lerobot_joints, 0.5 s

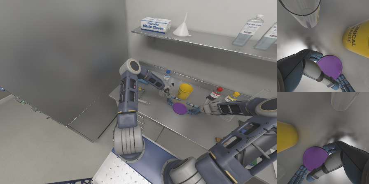R joints 31 53 26 106 26 23 55, 710 -106 57, 16 90 -40, 9 -41 -91, 81, tips 13 -10 103, 18 89 104, 3 90 105, -11 90 102. L joints 38 67 55 108 119 -21 -36, 711 -1 56, 20 -90 -39, -6 -41 91, 81, tips 13 11 103, 18 -89 104, 3 -90 105, -10 -90 102. Torso joints 656. Camera 129 41 744, 56 34 -76, 52 -85 0
{"right_j1.pos": 31.2, "right_j2.pos": 53.2, "right_j3.pos": 25.8, "right_j4.pos": 105.6, "right_j5.pos": 25.9, "right_j6.pos": 23.3, "right_j7.pos": 54.5, "right_grip.pos": 100, "right_thumb_x.pos": 12.6, "right_thumb_y.pos": -10.4, "right_thumb_z.pos": 103.3, "right_index_x.pos": 17.8, "right_index_y.pos": 89.0, "right_index_z.pos": 104.3, "right_middle_x.pos": 3.4, "right_middle_y.pos": 90.3, "right_middle_z.pos": 104.8, "right_ring_x.pos": -10.5, "right_ring_y.pos": 89.9, "right_ring_z.pos": 102.2, "left_j1.pos": 37.6, "left_j2.pos": 66.6, "left_j3.pos": 54.6, "left_j4.pos": 108.5, "left_j5.pos": 118.7, "left_j6.pos": -21.2, "left_j7.pos": -35.7, "left_grip.pos": 100, "left_thumb_x.pos": 12.5, "left_thumb_y.pos": 10.7, "left_thumb_z.pos": 103.2, "left_index_x.pos": 17.8, "left_index_y.pos": -89.5, "left_index_z.pos": 104.0, "left_middle_x.pos": 3.3, "left_middle_y.pos": -89.8, "left_middle_z.pos": 104.8, "left_ring_x.pos": -10.2, "left_ring_y.pos": -89.8, "left_ring_z.pos": 102.3, "t1.pos": 656.3}

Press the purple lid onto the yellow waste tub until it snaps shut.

{"right_j1.pos": 31.1, "right_j2.pos": 52.1, "right_j3.pos": 26.2, "right_j4.pos": 105.9, "right_j5.pos": 26.3, "right_j6.pos": 24.1, "right_j7.pos": 54.9, "right_grip.pos": 100, "right_thumb_x.pos": 12.5, "right_thumb_y.pos": -10.2, "right_thumb_z.pos": 103.3, "right_index_x.pos": 17.8, "right_index_y.pos": 89.0, "right_index_z.pos": 104.3, "right_middle_x.pos": 3.3, "right_middle_y.pos": 84.3, "right_middle_z.pos": 106.8, "right_ring_x.pos": -10.6, "right_ring_y.pos": 89.9, "right_ring_z.pos": 102.2, "left_j1.pos": 37.9, "left_j2.pos": 66.1, "left_j3.pos": 55.9, "left_j4.pos": 108.8, "left_j5.pos": 119.4, "left_j6.pos": -21.8, "left_j7.pos": -35.6, "left_grip.pos": 100, "left_thumb_x.pos": 12.5, "left_thumb_y.pos": 10.8, "left_thumb_z.pos": 103.4, "left_index_x.pos": 17.9, "left_index_y.pos": -90.2, "left_index_z.pos": 104.1, "left_middle_x.pos": 3.5, "left_middle_y.pos": -85.9, "left_middle_z.pos": 105.7, "left_ring_x.pos": -10.0, "left_ring_y.pos": -88.1, "left_ring_z.pos": 102.9, "t1.pos": 656.4}
